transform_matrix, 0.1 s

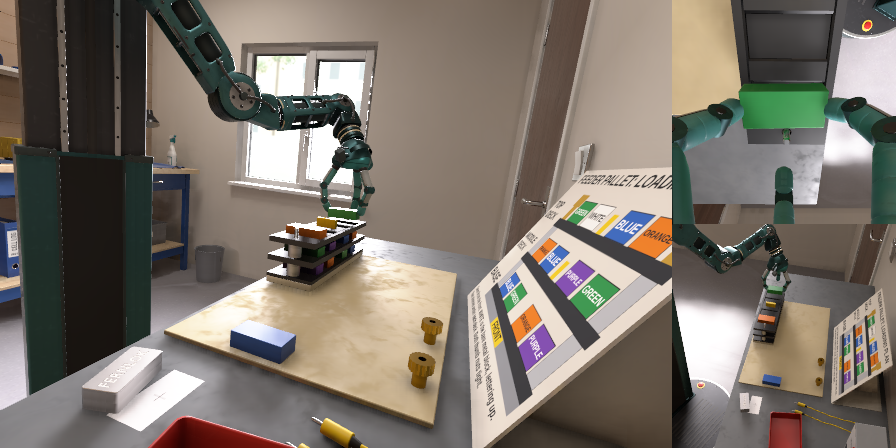R 230 465 132, 1 0 -100, -100 10 -1, 81, tips 0 -47 152, 40 23 154, -45 26 153. Base. Camera 799 -158 235, -69 71 -17, 70 71 10
matrix: -0.099 -0.995 0.007 0.230 -0.995 0.099 -0.003 0.465 0.002 -0.007 -1.000 0.132; gripper: 0.081; thumb: 0.000 -0.047 0.152; index: 0.040 0.023 0.154; middle: -0.045 0.026 0.153
base: 0.000 0.000 0.000

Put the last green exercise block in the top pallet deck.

matrix: -0.099 -0.995 0.003 0.226 -0.995 0.099 -0.001 0.467 0.000 -0.003 -1.000 0.131; gripper: 0.066; thumb: 0.000 -0.034 0.150; index: 0.026 0.015 0.151
